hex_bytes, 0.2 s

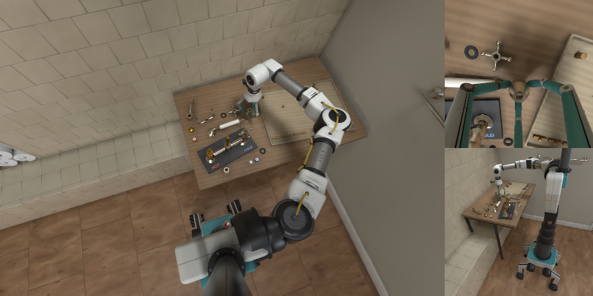R 144 999 595, 1 100 -1, 100 -1 -3, 38, tips 0 -25 198, 22 14 199, -24 12 199. Base. Camera 1814, 0 93 36, 100 0 0

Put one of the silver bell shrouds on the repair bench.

8178118FD8017FC842DD6800800800800800800800800800800800800
